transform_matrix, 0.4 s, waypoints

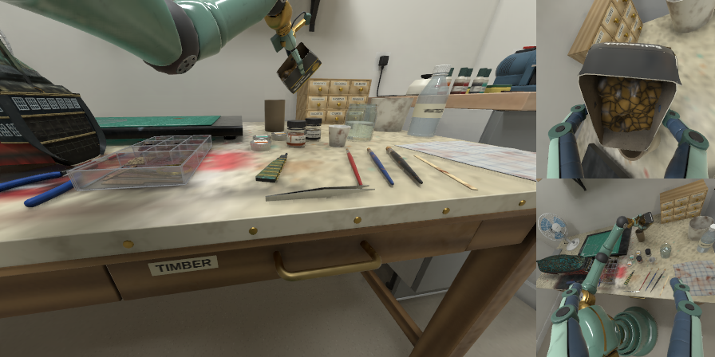R 322 -83 488, 29 77 -57, 79 -53 -31, 83, tips 0 -50 96, 0 49 97. L 639 339 188, 81 8 -58, -35 -72 -59, 61, tips 0 38 96, 0 -34 97. Head 36 23. Camera 117 55 91, 74 54 -40, 59 -81 0
right matrix: 0.541 0.791 0.285 0.322 0.364 -0.526 0.769 -0.083 0.758 -0.312 -0.572 0.488; gripper: 0.083; thumb: 0.000 -0.050 0.096; index: 0.000 0.049 0.097
left matrix: 0.463 -0.353 0.813 0.639 -0.687 -0.723 0.077 0.339 0.561 -0.594 -0.577 0.188; gripper: 0.061; thumb: 0.000 0.038 0.096; index: 0.000 -0.034 0.097
head: 0.631 0.402

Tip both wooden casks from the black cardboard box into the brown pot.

right matrix: 0.540 0.791 0.286 0.322 0.364 -0.526 0.769 -0.083 0.759 -0.312 -0.572 0.488
left matrix: 0.585 -0.284 0.760 0.644 -0.453 -0.891 0.016 0.314 0.673 -0.354 -0.650 0.175; gripper: 0.046; thumb: 0.000 0.001 0.088; index: 0.000 0.012 0.077
